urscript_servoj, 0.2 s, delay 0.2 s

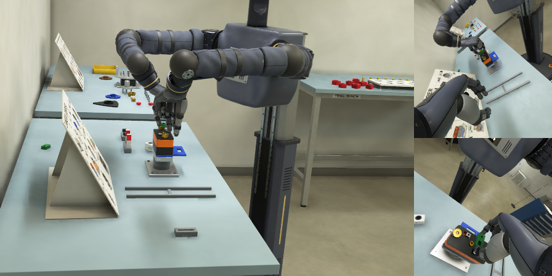R joints 90 19 -96 88 127 -82 -89, 415 4 1020, 0 0 -100, -90 44 0, 17, tips 15 25 124, 15 68 126, 6 45 63, -10 43 56, -22 41 51. L joints 101 42 -105 56 138 -92 -97, 582 293 1087, 0 0 -100, 34 94 0, 26, tips 14 -26 124, 24 -67 125, 6 -67 125, -10 -40 66, -22 -39 60. Torso joints 749. Base. Camera 1465 1550 1490, -60 -76 -27, -79 60 8
servoj([1.5660, 0.3269, -1.6673, 1.5421, 2.2183, -1.4339, -1.5511]) # right
rq_move(209) # right
set_thumb([0.015, 0.025, 0.124]) # right
set_index([0.015, 0.068, 0.126]) # right
set_middle([0.006, 0.045, 0.063]) # right
set_ring([-0.010, 0.043, 0.056]) # right
set_little([-0.022, 0.041, 0.051]) # right
servoj([1.7564, 0.7365, -1.8395, 0.9787, 2.4052, -1.6134, -1.7016]) # left
rq_move(186) # left
set_thumb([0.014, -0.026, 0.124]) # left
set_index([0.024, -0.067, 0.125]) # left
set_middle([0.006, -0.067, 0.125]) # left
set_ring([-0.010, -0.040, 0.066]) # left
set_little([-0.022, -0.039, 0.060]) # left
set_torso([0.749])
set_base([0.000, 0.000, 0.0000])

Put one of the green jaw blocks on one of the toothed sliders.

servoj([1.5475, 0.3154, -1.6695, 1.5340, 2.1925, -1.4296, -1.5576]) # right
rq_move(249) # right
set_thumb([0.016, 0.036, 0.122]) # right
set_index([0.017, 0.056, 0.123]) # right
set_ring([-0.010, 0.044, 0.056]) # right
set_little([-0.021, 0.042, 0.051]) # right
servoj([1.7527, 0.7375, -1.8331, 0.9768, 2.4015, -1.6162, -1.7018]) # left
rq_move(185) # left
set_little([-0.021, -0.039, 0.060]) # left
set_base([0.000, 0.000, -0.0001])
